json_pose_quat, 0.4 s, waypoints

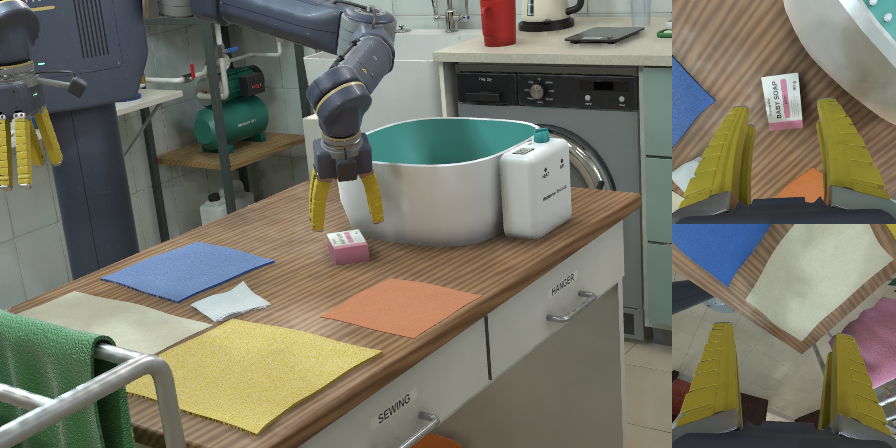R 592 -140 236, 0 0 -100, 91 -42 0, 110. L 598 357 70, -31 6 -95, 20 98 0, 81. Camera 2342 -215 634, -91 29 -30, 33 94 -10
{"right": {"position": [0.592, -0.140, 0.236], "rotation": [0.002, -0.841, -0.540, 0.000], "gripper": 0.110}, "left": {"position": [0.598, 0.357, 0.070], "rotation": [0.158, -0.100, -0.982, -0.016], "gripper": 0.081}}

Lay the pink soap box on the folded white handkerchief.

{"left": {"position": [0.583, 0.362, 0.022], "rotation": [0.157, -0.093, -0.983, -0.015], "gripper": 0.076}}
